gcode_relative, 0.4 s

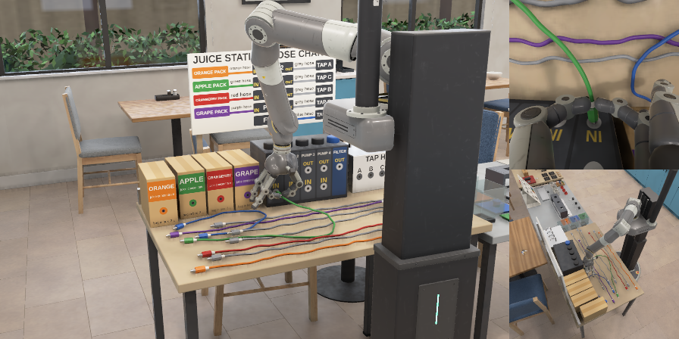R 559 147 849, 13 0 -99, 1 100 0, 5, tips 0 -17 157, 30 103 173, 0 11 160, -30 94 177. Base. Camera -1181 764 1508, 92 -28 -29, -30 -96 -2

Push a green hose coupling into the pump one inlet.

G91 G1 X2.9 Y4.5 Z1.6 A-0.3 B-1.4 C2.4 S0.0
M100 (middle) 0.0 -1.4 -0.5
